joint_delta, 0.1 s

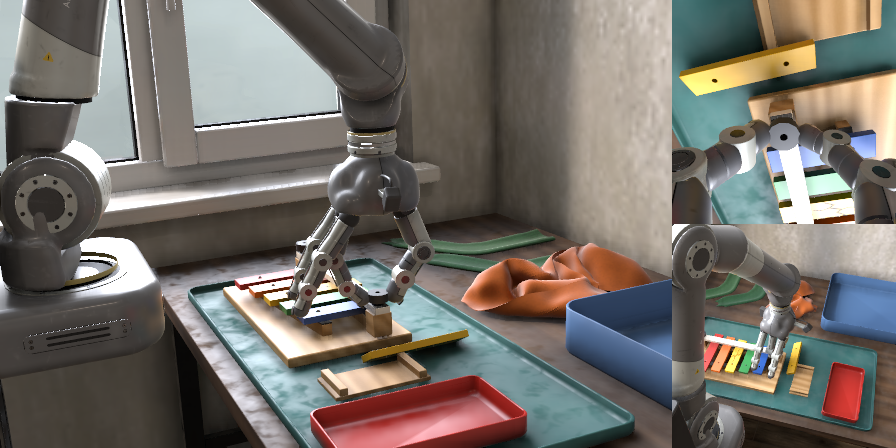R joints 13 7 -5 129 -13 52 161, 427 -117 841, 0 1 -100, -97 23 1, 20, tips 0 -23 175, 30 101 174, 0 21 178, -30 102 173. Torso joints 605. Camera 22 -1067 1197, 34 91 -25, 93 -36 -5

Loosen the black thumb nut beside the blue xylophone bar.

R506497506502499498411485t500522491i500498501m500465483r500496502
